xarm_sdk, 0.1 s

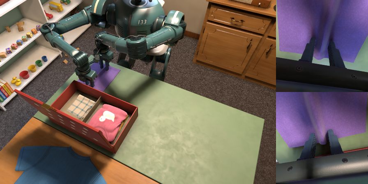R 393 -151 16, -7 0 -100, 10 99 -1, 28. L 245 -137 16, 13 -1 -99, -11 -99 -1, 30. Base. Camera 995 417 946, -56 -25 -79, -39 92 -1
right.set_servo_cartesian([392.7, -150.6, 16.0, -179.6, -3.9, 174.0])
right.set_gripper_position(216)
left.set_servo_cartesian([244.8, -136.6, 16.1, -179.6, -7.7, -6.1])
left.set_gripper_position(229)
base.move(0.0, 0.0, 0.0)

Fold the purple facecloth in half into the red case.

right.set_servo_cartesian([392.6, -151.2, 13.9, -179.6, -4.2, 174.0])
right.set_gripper_position(214)
left.set_servo_cartesian([245.1, -136.3, 14.1, -179.5, -7.7, -6.1])
left.set_gripper_position(227)
base.move(0.0, 0.1, 0.0)
